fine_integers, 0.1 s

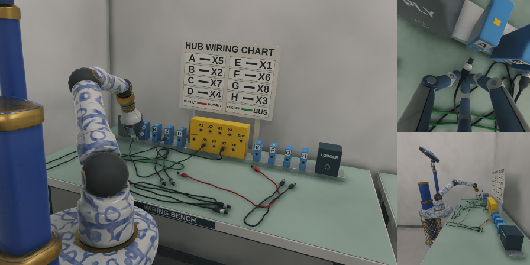R 585 399 55, 35 5 -93, 11 -99 -2, 6, tips 0 -14 147, 6 9 145, -5 7 144. Base. Camera -446 -586 545, 80 51 -31, 55 -83 6
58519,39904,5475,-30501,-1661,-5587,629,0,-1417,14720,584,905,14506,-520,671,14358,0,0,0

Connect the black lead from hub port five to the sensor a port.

58787,39983,5655,-30579,-1800,-5248,0,0,556,13656,-850,-487,13294,833,-477,13301,0,0,0
